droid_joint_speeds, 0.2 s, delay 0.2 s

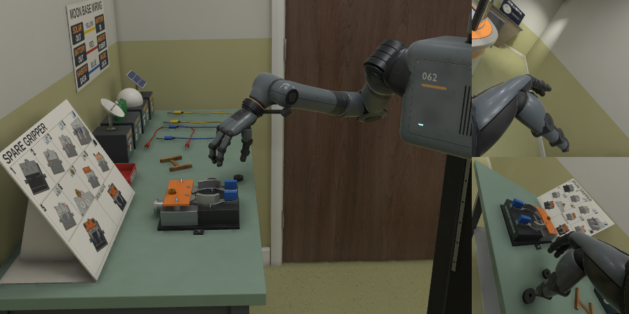R joints -44 36 39 140 52 -61 -2, 341 -504 901, 14 -13 -98, 99 -4 15, 72, tips 17 3 124, 28 91 125, 6 91 125, -13 40 67. L joints -31 44 44 144 -116 43 -90, 445 285 1121, 71 -68 -21, -69 -72 3, 96, tips 17 13 122, 29 -106 123, 6 -107 125, -18 -107 121. Torso joints 605. Camera 1203 530 1396, -61 -72 -34, -76 65 -2

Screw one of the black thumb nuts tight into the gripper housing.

[-0.02, 0.00, -0.05, -0.10, 0.09, -0.04, -0.14, 0.25, 0.000, 0.000, 0.000, 0.000, 0.000, 0.000, 0.000, 0.000, 0.000, 0.000, 0.000, 0.000, -0.01, -0.01, 0.01, 0.00, 0.01, -0.01, -0.01, 0.00, 0.000, 0.000, 0.000, 0.000, 0.000, 0.000, 0.000, 0.000, 0.000, 0.000, 0.000, 0.000, 0.001]
